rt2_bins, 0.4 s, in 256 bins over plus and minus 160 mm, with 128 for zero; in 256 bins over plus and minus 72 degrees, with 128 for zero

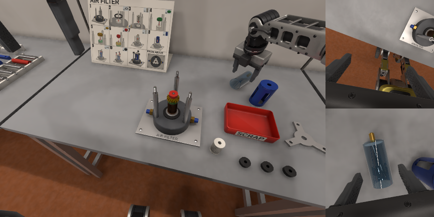R 636 -295 67, 17 -20 -97, -75 -66 0, 72. L 331 229 314, 0 0 -100, 0 -100 0, 110. Base. Head 5 50. Camera 117 7 423, 64 6 -77, 9 -100 0

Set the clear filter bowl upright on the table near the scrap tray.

0 133 124 108 128 128 128 97 128 128 128 128 128 128 0 128 128 128 128 128
